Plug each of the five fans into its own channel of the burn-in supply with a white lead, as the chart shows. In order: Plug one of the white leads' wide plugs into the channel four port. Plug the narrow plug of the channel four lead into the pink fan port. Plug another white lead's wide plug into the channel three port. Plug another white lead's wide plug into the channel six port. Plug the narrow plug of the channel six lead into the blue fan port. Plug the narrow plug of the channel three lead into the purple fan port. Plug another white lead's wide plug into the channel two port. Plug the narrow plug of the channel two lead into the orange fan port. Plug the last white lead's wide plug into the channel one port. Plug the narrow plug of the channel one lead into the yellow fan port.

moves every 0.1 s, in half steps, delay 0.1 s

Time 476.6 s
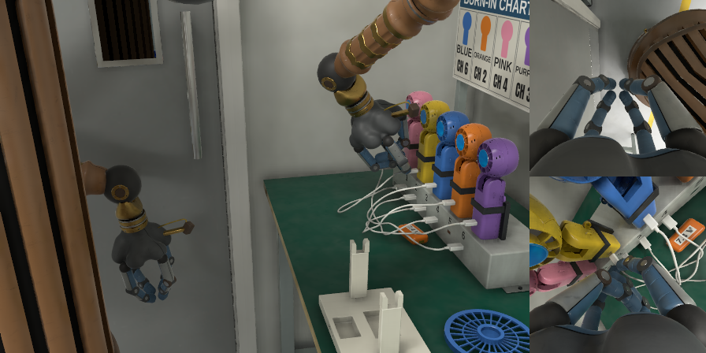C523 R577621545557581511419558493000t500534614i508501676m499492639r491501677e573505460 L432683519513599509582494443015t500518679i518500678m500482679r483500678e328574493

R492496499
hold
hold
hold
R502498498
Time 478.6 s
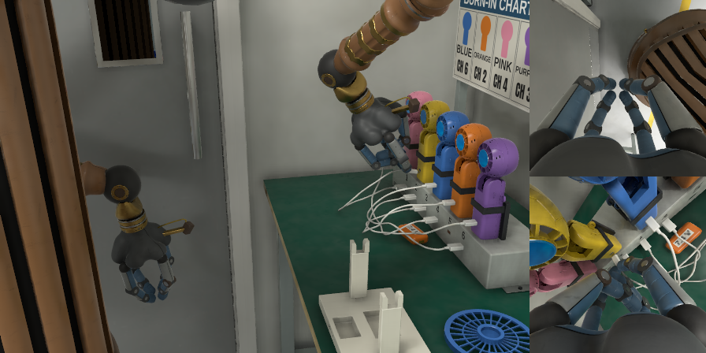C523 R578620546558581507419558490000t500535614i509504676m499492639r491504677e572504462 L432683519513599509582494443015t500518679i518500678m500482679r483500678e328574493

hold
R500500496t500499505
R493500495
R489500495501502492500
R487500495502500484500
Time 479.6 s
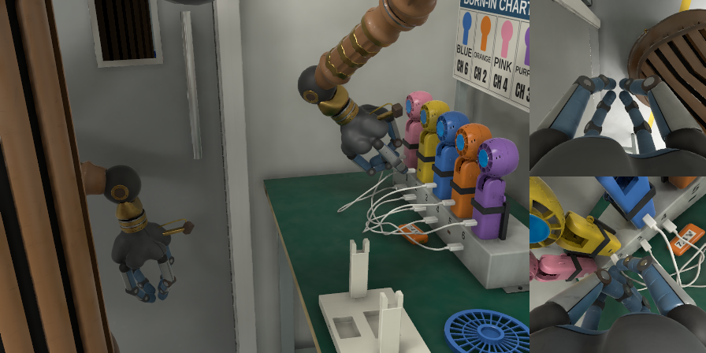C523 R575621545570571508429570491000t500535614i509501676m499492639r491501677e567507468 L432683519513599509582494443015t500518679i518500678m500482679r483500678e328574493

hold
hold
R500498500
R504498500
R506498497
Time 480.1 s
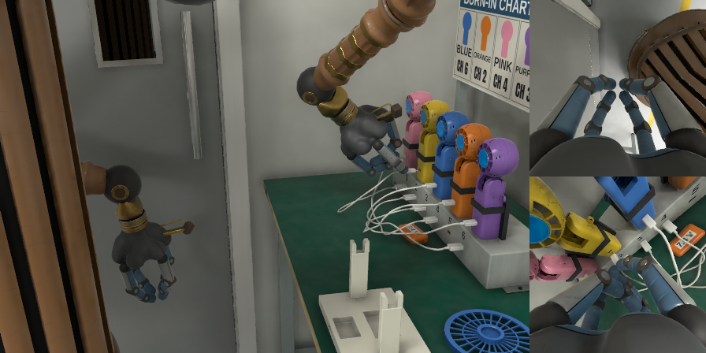C523 R575621545570571508430571491000t500535614i509501676m499493639r491501677e567507468 L432683519513599509582494443015t500518679i518500678m500482679r483500678e328574493

R506498497e504512496
Re509520487
R502498498
R504498498e505510491
R504500498
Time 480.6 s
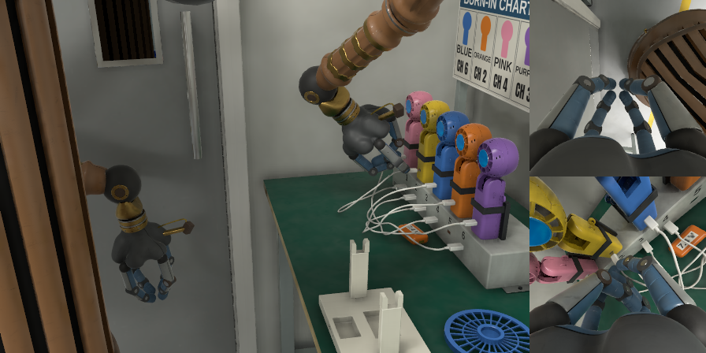C523 R576621545570571508430570491000t500535614i509501676m499493639r491502677e568509466 L432683519513599509582494443015t500518679i518500678m500482679r483500678e328574493

R504500498
R504500498
hold
R504498498
hold
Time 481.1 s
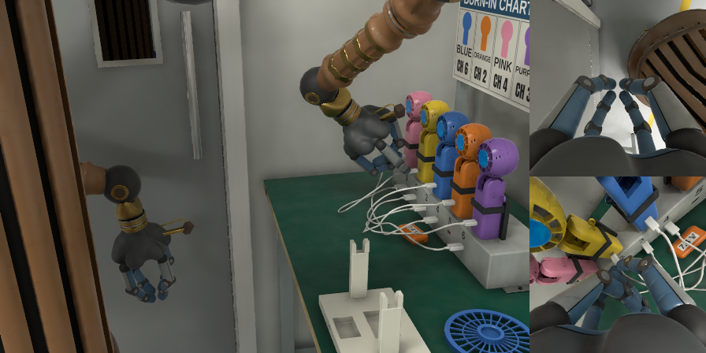C523 R577621545570571508430570491000t500535614i509502676m499493639r491502677e569510465 L432683519513599509582494443015t500518679i518500678m500482679r483500678e328574493

hold
R500498498
R496498496
R494496497
R494494497
hold
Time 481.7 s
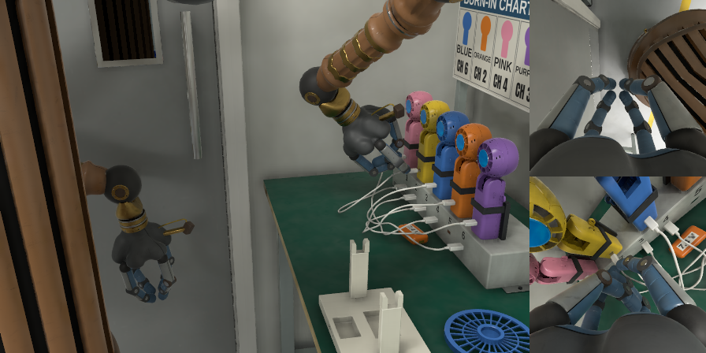C523 R577621545570571508430571491000t500535615i509501676m499493639r491501677e569510465 L432683519513599509582494443015t500518679i518500678m500482679r483500678e329574493

hold
R500498498
R502498498
R504498498
R504498498
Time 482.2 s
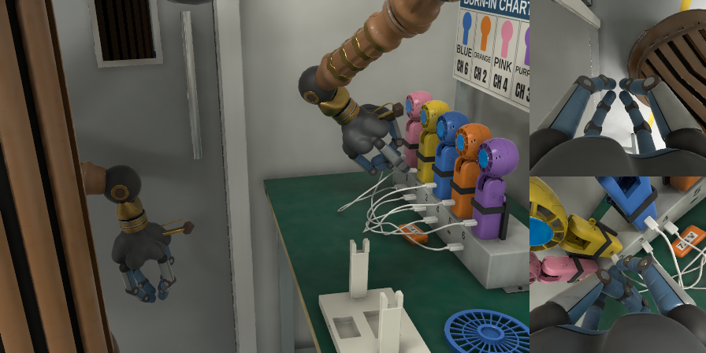C523 R576621545570571508430571491000t500535614i509501676m499492639r491501677e569510465 L432683519513599509582494443015t500518679i518500678m500482679r483500678e328574493

R504498498
R506498497
hold
hold
R502500498
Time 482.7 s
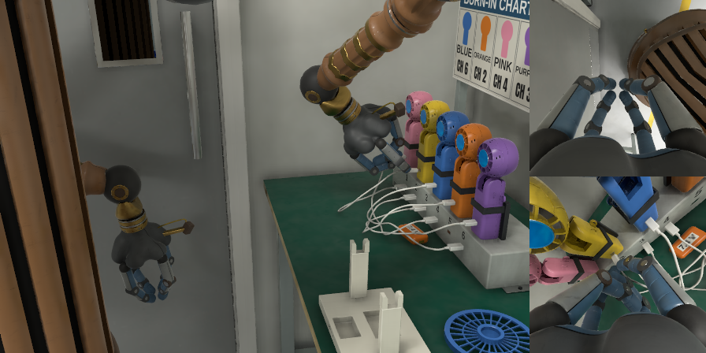C523 R577620545570571509430570491000t500535614i508502676m499493639r491502677e569510465 L432683519513599509582494443015t500518679i518500678m500482679r483500678e328574493

hold
hold
R502500498
R502502496
hold
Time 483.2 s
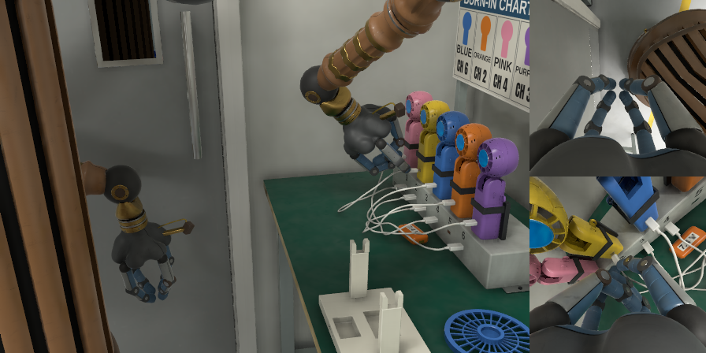C523 R577621546570571508430570491000t500535614i508502676m499492639r491502677e569510465 L432683519513599509582494443015t500518679i518500678m500482679r483500678e328574493

R504502496
R504502498
R502502498
R502502496
R504502496
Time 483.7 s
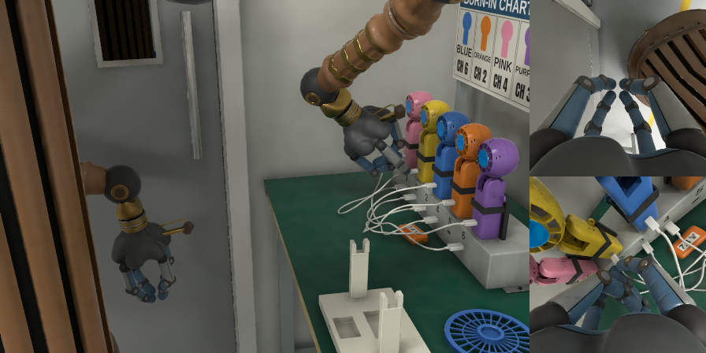C523 R577622545570571509430570491000t500535614i508502676m499493639r491502677e569511465 L432683519513599509582494443015t500518679i518500678m500482679r483500678e328574493

hold
R502500498
hold
hold
hold
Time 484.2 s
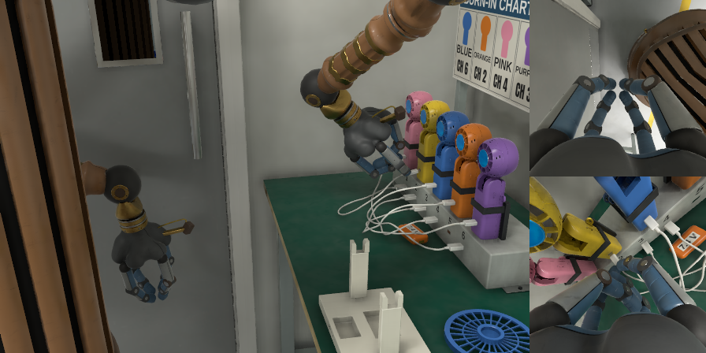C523 R577622545570571509430570491000t500535614i509502676m499493639r491503677e569511465 L432683519513599509582494443015t500518679i518500678m500482679r483500678e328574493

hold
R500498496
R496498496
R492498497
R490498497
R494496497
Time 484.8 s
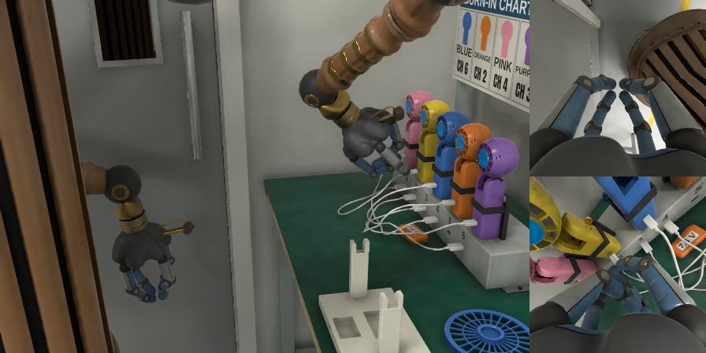C523 R576622545570571508430571491000t500535614i509501676m499492639r491501677e568511465 L432683519513599509582494443015t500518679i518500678m500482679r483500678e329574493

hold
hold
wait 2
R500496498
R500496500
hold
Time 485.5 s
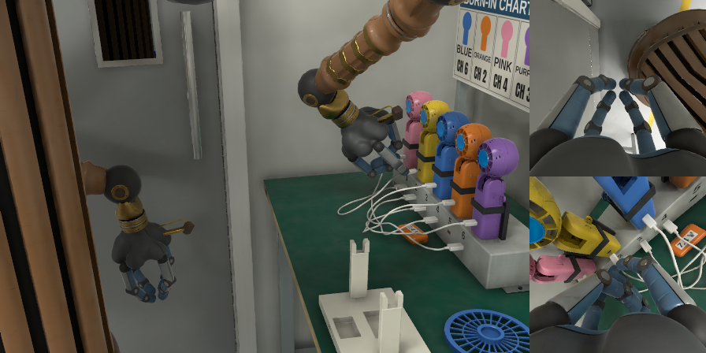C523 R576622545570571508430571491000t500535614i509501676m499493639r491501677e568511465 L432683519513599509582494443015t500518679i518500678m500482679r483500678e328574493

hold
R500498498
hold
hold
R502498498
hold
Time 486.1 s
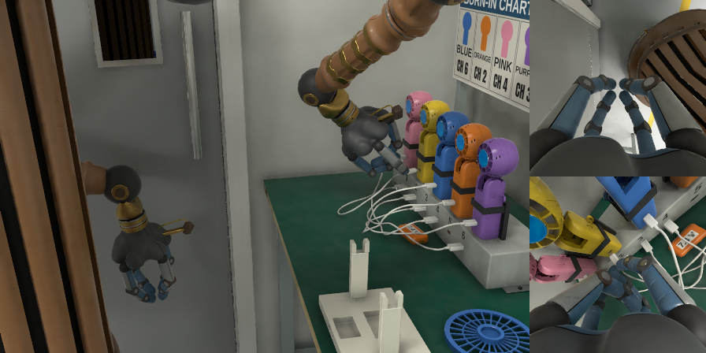C523 R576622546570571508430571491000t500535614i509501676m499493639r491501677e568511466 L432683519513599509582494443015t500518679i518500678m500482679r483500678e328574493

R504498498
R504498498
hold
R502498498
R504500498
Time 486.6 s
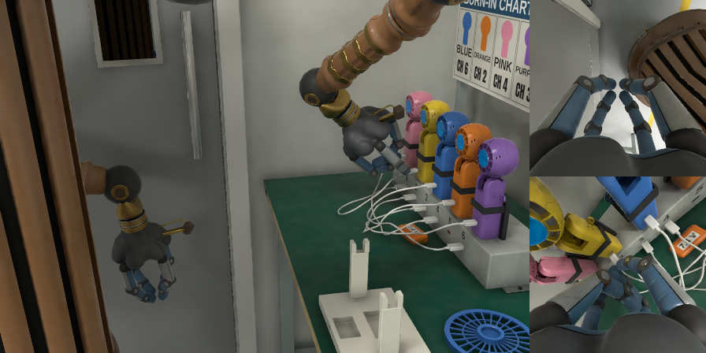C523 R577622546570571508430571491000t500535614i509501676m499492639r491502677e568511465 L432683519513599509582494443015t500518679i518500678m500482679r483500678e328574493

R504500498
R506498497
hold
hold
hold
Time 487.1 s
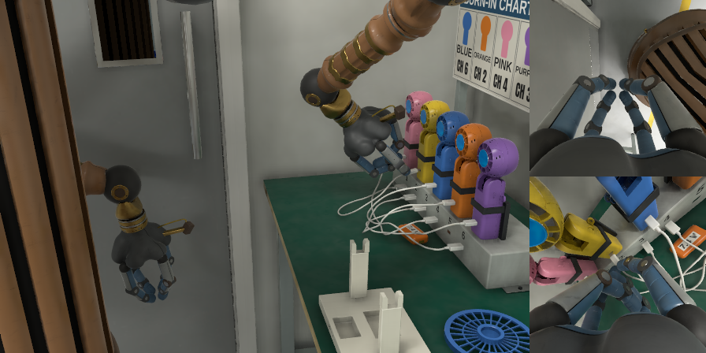C523 R577622546570571508430570491000t500535614i509503676m499493639r491503677e569511465 L432683519513599509582494443015t500518679i518500678m500482679r483500678e328574493

R500498498
R498498496
R496498496
R495498494
hold
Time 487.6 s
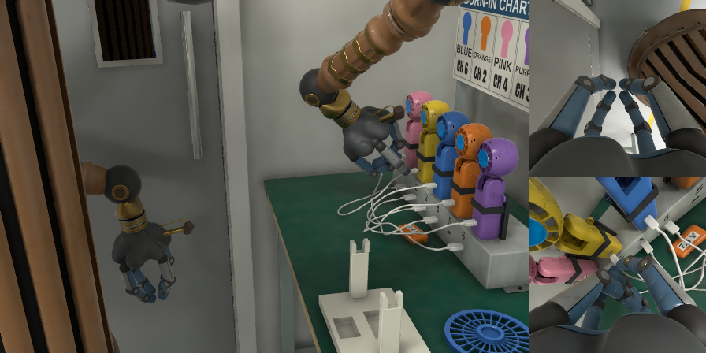C523 R577622545570571508430571491000t500535614i509501676m499492639r491502677e569512465 L432683519513599509582494443015t500518679i518500678m500482679r483500678e329574493

R498498496
hold
hold
R498500498
hold
R502500498
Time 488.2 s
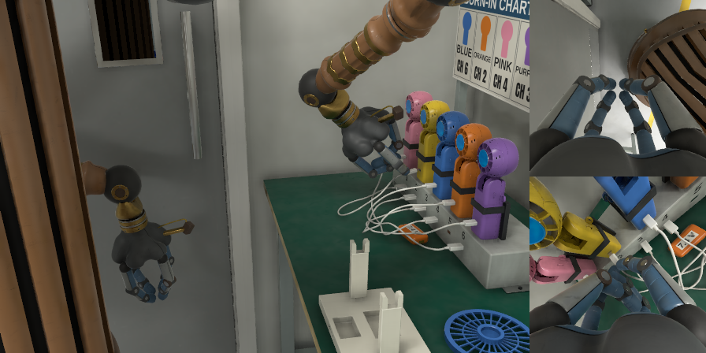C523 R576622545570571508430571491000t500535614i509501676m499493639r491501677e569512465 L432683519513599509582494443015t500518679i518500678m500482679r483500678e328574493

hold
R504498498
R504498498
R504498498
R506498499
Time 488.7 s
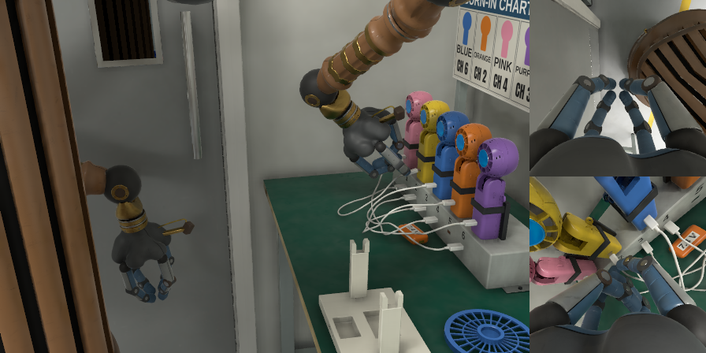C523 R577622545570571508430571491000t500535614i509502676m499493639r491502677e569512465 L432683519513599509582494443015t500518679i518500678m500482679r483500678e328574493

hold
hold
hold
R504496498
R504494498
R504494498
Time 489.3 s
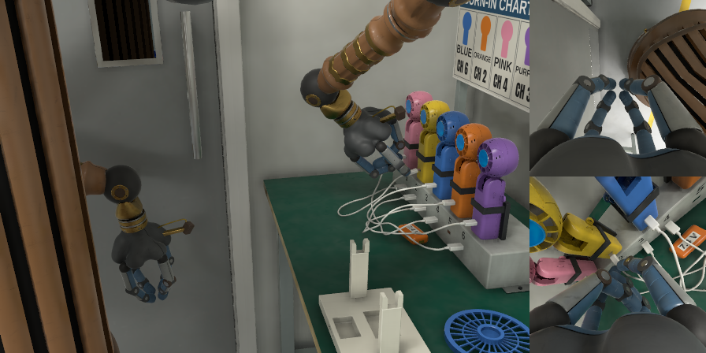C523 R577622546570571508429570491000t500535614i509503676m499492639r491503677e569512465 L432683519513599509582494443015t500518679i518500678m500482679r483500678e328574493

R504494498e497492506
R504494498e497492506
R504494498e502498498
Re500500500
hold
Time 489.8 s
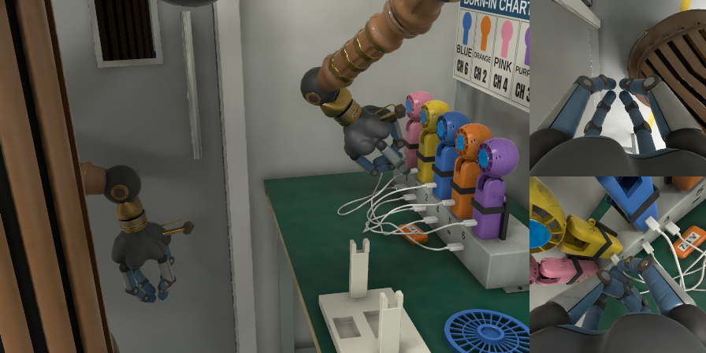C523 R577621546570571509429570491000t500535614i509504676m499493639r491504677e569510465 L432683519513599509582494443015t500518679i518500678m500482679r483500678e328575493

hold
hold
R506498497
hold
R508496497
R510496497
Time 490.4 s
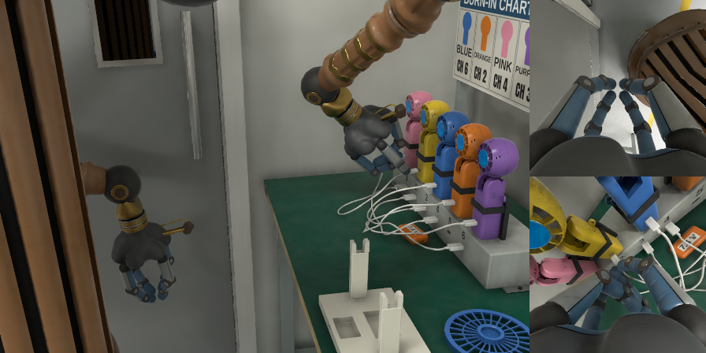C523 R577621545570571508429570491000t500535614i509504676m499492639r491504676e569510465 L432683519513599509582494443015t500518679i518500678m500482679r483500678e328575493

hold
R510498499
hold
hold
hold
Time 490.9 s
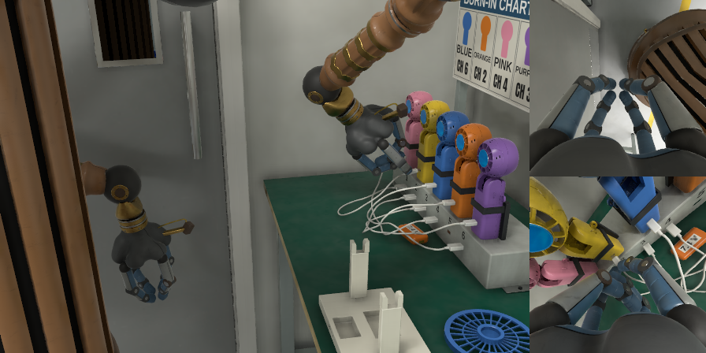C523 R578621546570571508429570491000t500535614i509504676m499493639r491504676e569510465 L432683519513599509582494443015t500518679i518500678m500482679r483500678e328575493

hold
hold
hold
hold
hold
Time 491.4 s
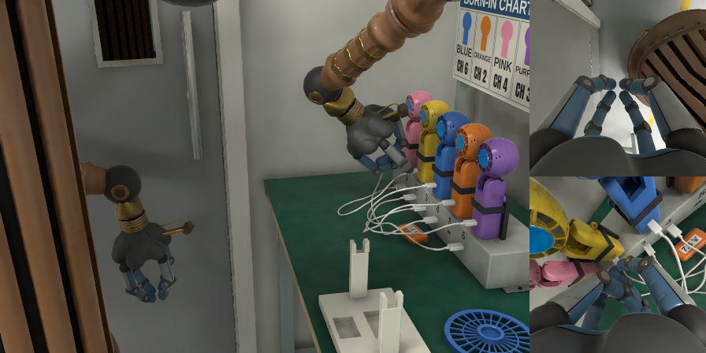C523 R579621546570571508430570491000t500535614i509502676m499493639r491503677e569510465 L432683519513599509582494443015t500518679i518500678m500482679r483500678e328574493

Rt500499505i506500501r494500501
hold
Ri506500501r494500501
Rt500499506i506499501r494499501
Rt500500507i506499501r494498501
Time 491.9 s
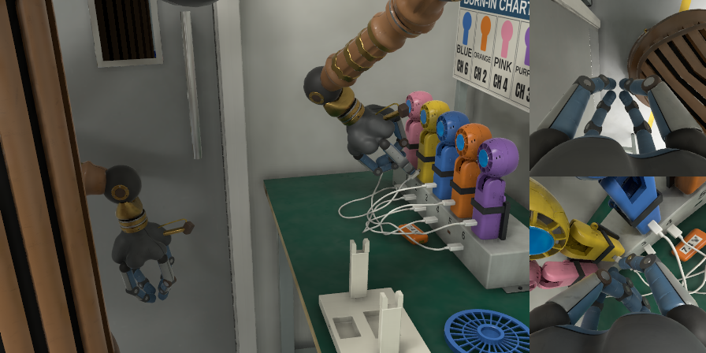C523 R579621546570571508430571491000t500535614i514502677m499492639r486502677e569510465 L432683519513599509582494443015t500518679i518500678m500482679r483500678e328574493

Ri508498502r493498501
Rr494499501
Rt500499507
Rt500499505
hold
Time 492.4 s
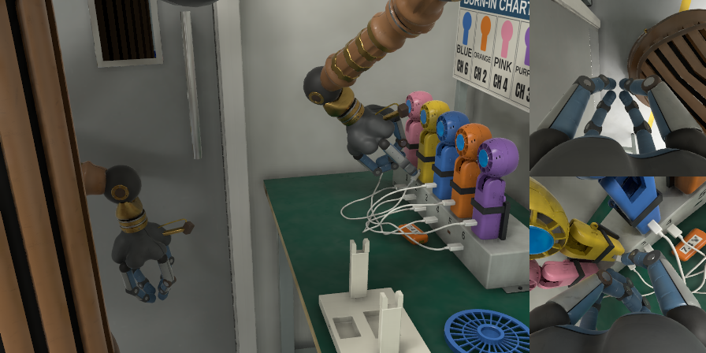C523 R579621546570571508430571491000t500535615i522500679m499493639r478501678e569510465 L432683519513599509582494443015t500518679i518500678m500482679r483500678e328574493

hold
R498494496
R496490496500498500500t500499506
R495490490500488502500t500499506
R496494482498478504500t500499507
R497498476498472504500
R495502476501470506500
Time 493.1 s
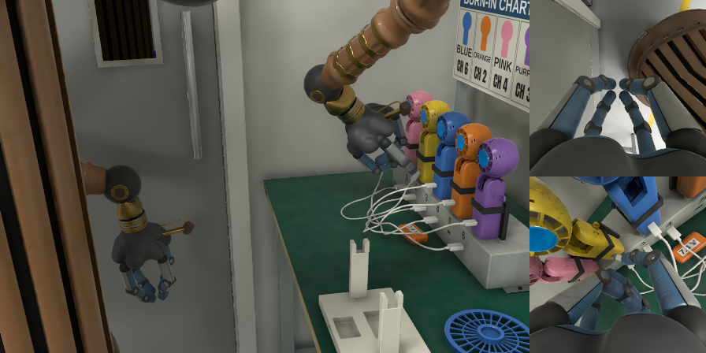C523 R578620544568572514430570484000t500535614i522500679m499492639r478501678e572507462 L432683519513599509582494443015t500518679i518500678m500482679r483500678e328574493

R496506478499470506500t500499505
R496506480498472504500e526496459
R497506486500482502500e522516461
R497504494500492502500e515520472
Rt500499506
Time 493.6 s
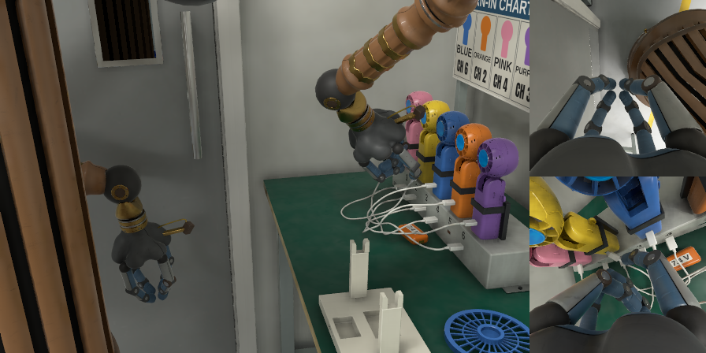C523 R576621540560575529433567467000t500535614i522500679m499493639r478501678e579505451 L432683519513599509582494443015t500518679i518500678m500482679r483500678e328574493

Rt500500507
hold
R500498496
Rt500499507
Rt500499505
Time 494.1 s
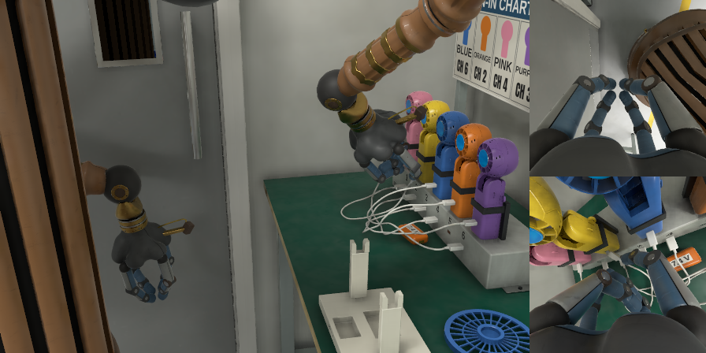C523 R577622540559575530433566466000t500535615i522500679m499493639r478501678e580506449 L432683519513599509582494443015t500518679i518500678m500482679r483500678e328574493

hold
R502498498
hold
Rt500499506
Rt500499506
Rt500499507
R500502498502500498500
R500508500503504494500
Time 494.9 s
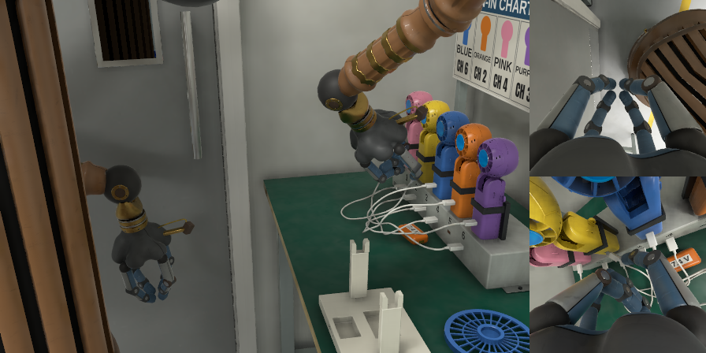C523 R577622540559575530433566466000t500535614i522500679m499493639r478501678e580506449 L432683519513599509582494443015t500518679i518500678m500482679r483500678e328574493

R500512504505508491500t500499505
R501516508505508491500
R503518508503508492500
R504518504503508492500
R502514502503506492500t500499506
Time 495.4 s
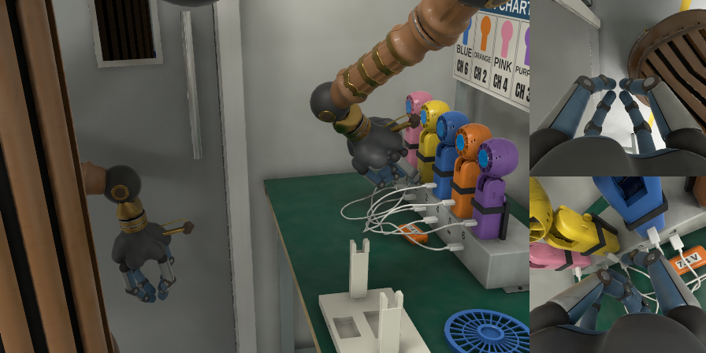C523 R578626542566570528436572472000t500535614i522500679m499493639r478501678e577512454 L432683519513599509582494443015t500518679i518500678m500482679r483500678e328574493

R502514500503504492500t500499507
R502510500503504494500t500500507
R500506500
R498504498502500498500
Rt500499505
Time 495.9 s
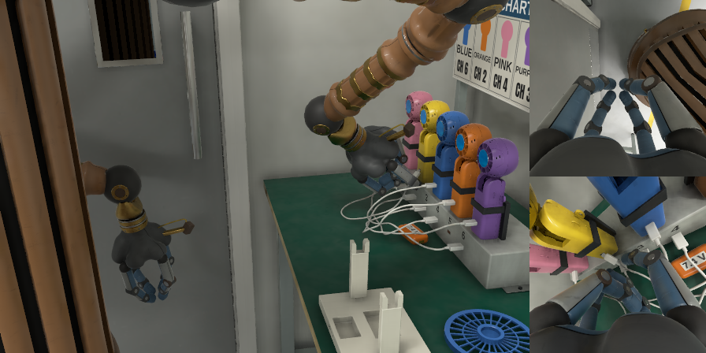C523 R579629543571565527439576477000t500535615i522500679m499493639r478501678e574518457 L432683519513599509582494443015t500518679i518500678m500482679r483500678e328574493

hold
hold
R500496498
R500494496t500499506
R500494496t500499506
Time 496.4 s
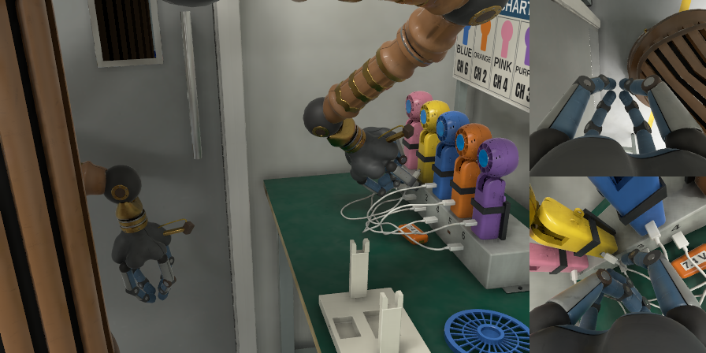C523 R578629543571564527440576477000t500535614i522500679m499493639r478501678e574518457 L432683519513599509582494443015t500518679i518500678m500482679r483500678e328574493

Rt500499507
hold
hold
Rt500499505i494500500r506499500
hold
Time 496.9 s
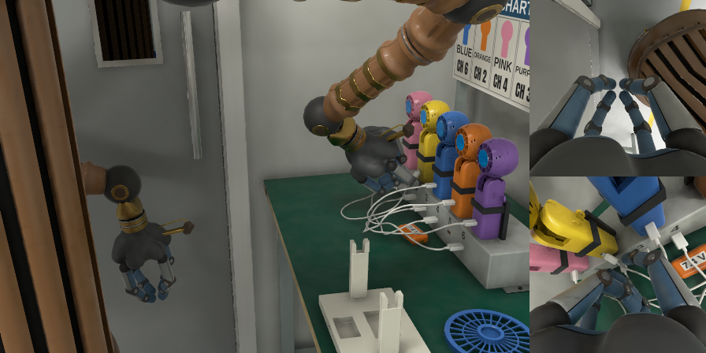C523 R579629542571564527440576477000t500535615i522500679m499493640r478501678e574517457 L432683519513599509582494443015t500518679i518500678m500482679r483500678e328574493

Ri494500500r506500500
Ri494500499r506500499
Rt500499506i494500499r506500499
Rt500500507i494500499r506500499
Ri494500499r506500499
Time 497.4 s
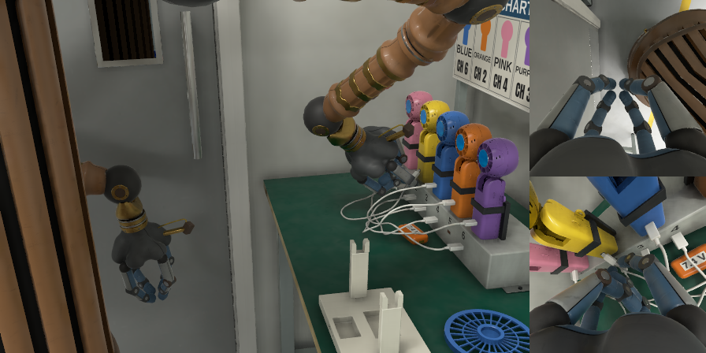C523 R578629542571564527440576477000t500535614i513500678m499492639r487500678e574517457 L432683519513599509582494443015t500518679i518500678m500482679r483500678e328574493

Ri494500499r505500499
Ri494500499r506500499
Rt500499505i494500499r506499499
Ri494499498
Ri493499497r507498498
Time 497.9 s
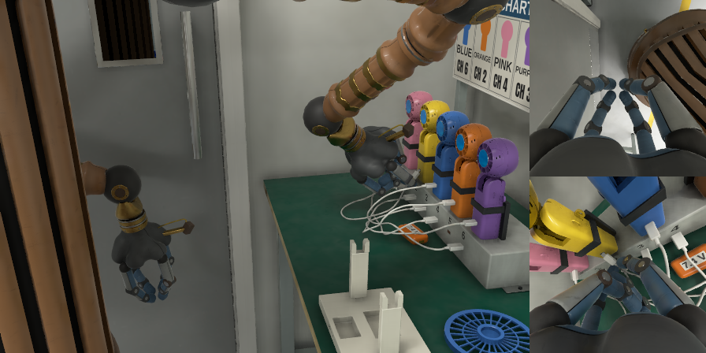C523 R578629542571564527440576477000t500535615i511500680m499493640r490501680e574518457 L432683519513599509582494443015t500518679i518500678m500482679r483500678e328574493

Ri492499495r507497496
R500496500498504504500t500499506i494499496r506497496
R498494500497506508500
R498492502497508510500
R500490502497512512500
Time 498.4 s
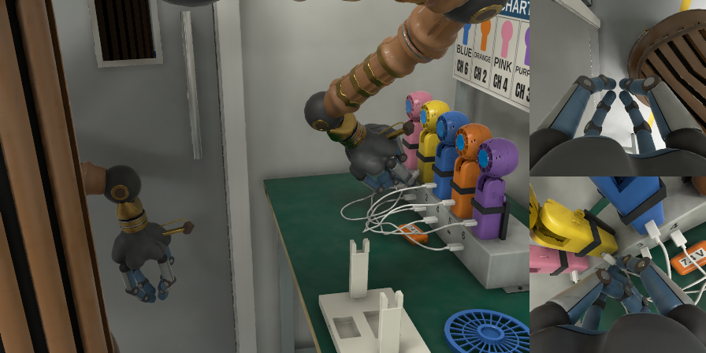C523 R578628543569568524436573477000t500535614i511499680m499493639r490500679e574517457 L432683519513599509582494443015t500518679i518500678m500482679r483500678e328574493

R500490504495512513500
R500490504496512515500
R501490506498514516500
R500490504498514514500
R500490504498512514500e498494504
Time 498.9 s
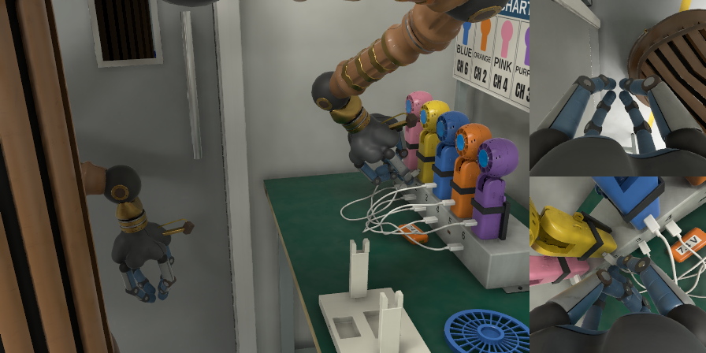C523 R577627544562578514424563483000t500535615i511500680m499493640r490501679e575517456 L432683519513599509582494443015t500518679i518500678m500482679r483500678e328574493

R502490504498512514500
R502492502497510512500
R502494502499508508500
R502496500500504504500
hold
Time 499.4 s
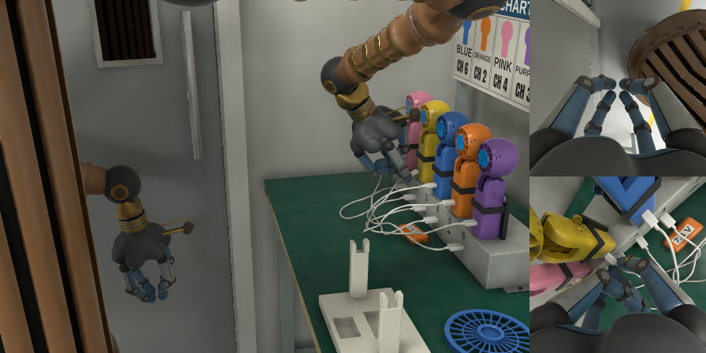C523 R577625545554584507417554489000t500535615i511500680m499493639r490501679e575516456 L432683519513599509582494443015t500518679i518500678m500482679r483500678e328574493

hold
R502496498
R502494498
R502492496
R502490496
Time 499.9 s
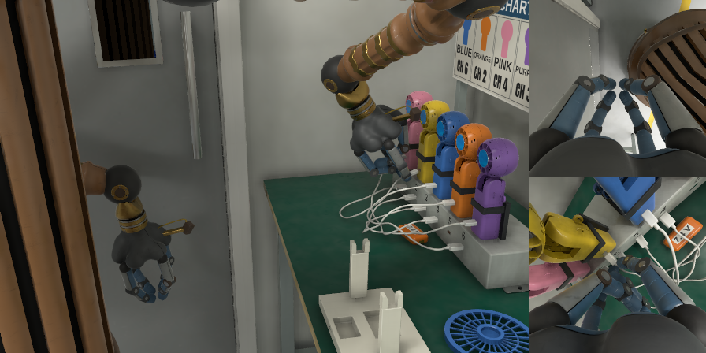C523 R577625545554584507417554489000t500535615i511500680m499493639r490501679e575516456 L432683519513599509582494443015t500518679i518500678m500482679r483500678e328574493

R504490498
R504490498
R504490496
R504490496
R504490498
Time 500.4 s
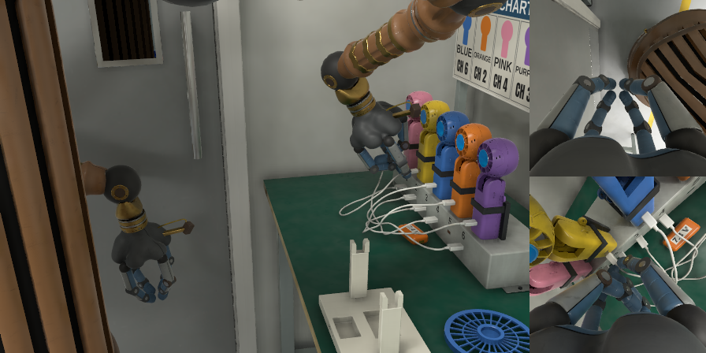C523 R577623545554584507417554489000t500535615i511501680m499493640r490501679e575515456 L432683519513599509582494443015t500518679i518500678m500482679r483500678e328574493

R504492498
hold
hold
R508498497
R510498497
R510498497
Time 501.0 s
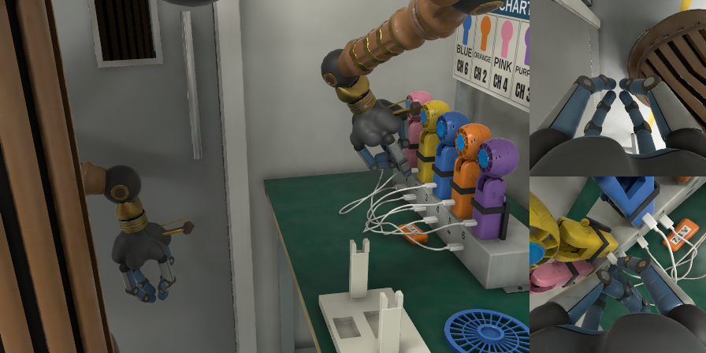C523 R577622545554584507416554489000t500535615i511501680m499493639r490501679e575514455 L432683519513599509582494443015t500518679i518500678m500482679r483500678e328574493

R512498497
R514498499
R514498499
Rt500499505i498497499r500496500
Ri497494498r499493500
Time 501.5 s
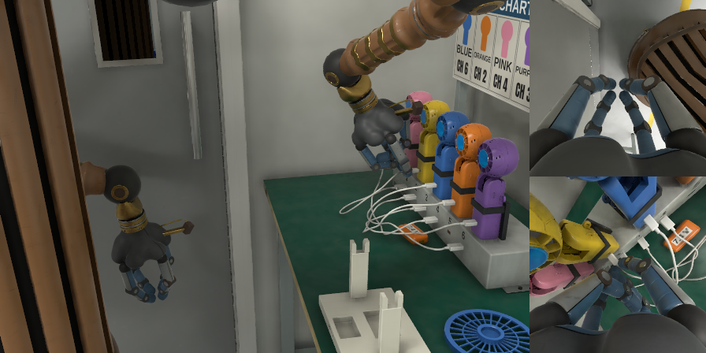C523 R578622545553584507416554489000t500535615i511503680m499493640r491503679e576514455 L432683519513599509582494443015t500518679i518500678m500482679r483500678e328574493

Ri496491497r499490500
Rt500499506i494490496
Ri494490496r500490499
Rt500500507i493491496r501490499
hold
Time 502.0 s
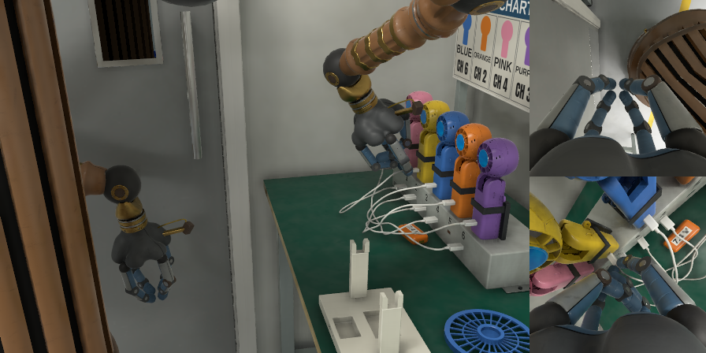C523 R578622545553584507416554489000t500535614i510500678m499492639r489500679e576514455 L432683519513599509582494443015t500518679i518500678m500482679r483500678e328575493

hold
hold
R516498496
R518498496
R520498498
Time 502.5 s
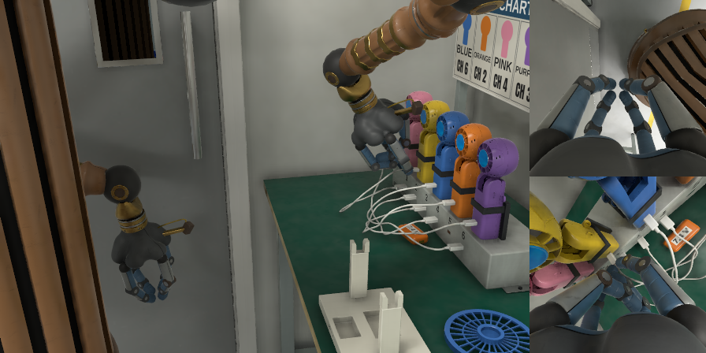C523 R577622545553584507416554489000t500535615i510498678m499493640r489498679e576514455 L432683519513599509582494443015t500518679i518500678m500482679r483500678e328575493

R518498498
R518498498
hold
hold
R510500497i500502501r503502500
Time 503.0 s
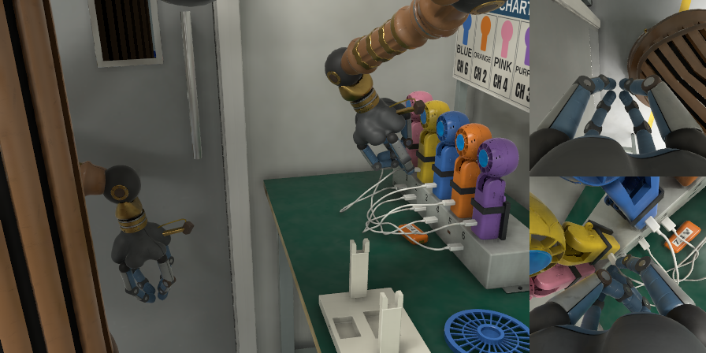C523 R578622545553585507416553489000t500535615i510499678m499493639r489499679e576514455 L432683519513599509582494443015t500518679i518500678m500482679r483500678e328575493

R504500496t500498505i500503501r505503499
R497500494i498504501r506504499
R491500495i498501500r507500498
Ri496499499r508497496
Rt500499506i496497497r507495496
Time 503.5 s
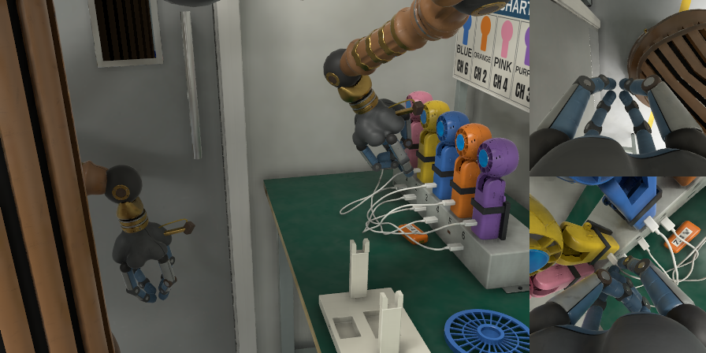C523 R578622545554584507417554490000t500535614i511502680m499493639r489502681e576514455 L433683519513599509582494443015t500518679i518500678m500482679r483500678e329574494

hold
hold
hold
Rt500500507i506500501r494500501
Rt500499505
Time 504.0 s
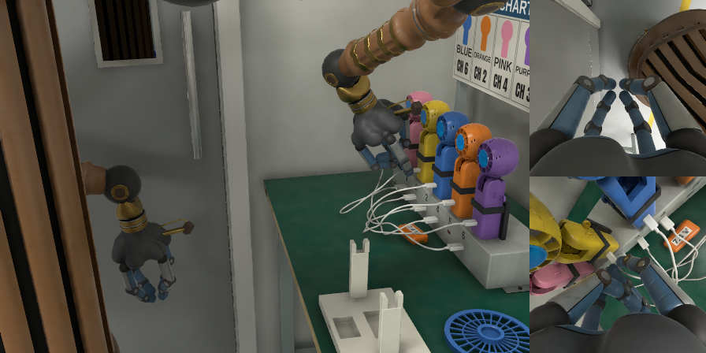C523 R577622545554584507417554489000t500534615i511499680m499493640r490498680e576514455 L432683519513599509582494443015t500518679i518500678m500482679r483500678e328574493

Ri506500501r494500501
Ri506500501r494500501
Ri505501500r494501501
Rt500500506r494501501
Rt500500507i501501499r496501500
